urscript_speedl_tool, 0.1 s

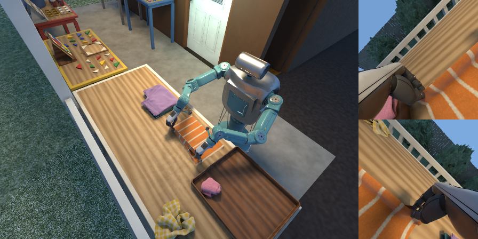R -15 1106 848, -1 100 -1, -80 -2 -60, 0, tips 15 37 124, 20 51 126, 2 47 124. L 175 1108 606, -3 100 -2, 79 4 61, 0, tips 13 -37 124, 20 -50 125, 5 -51 125. Base. Camera 1970, 3 77 64, 100 -4 0

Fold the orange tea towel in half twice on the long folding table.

speedl(in_tool([0.002, 0.062, 0.036, 0.24, 0.00, 0.00]), a=5) # right
rq_move(255) # right
set_thumb([0.000, 0.000, 0.000]) # right
set_index([0.000, 0.000, 0.000]) # right
set_middle([0.000, 0.000, 0.000]) # right
speedl(in_tool([0.003, -0.026, 0.019, -0.08, 0.00, -0.02]), a=5) # left
rq_move(255) # left
set_thumb([0.000, 0.000, 0.000]) # left
set_index([0.000, 0.000, 0.000]) # left
set_middle([0.000, 0.000, 0.000]) # left
set_base([0.000, 0.000, 0.00])
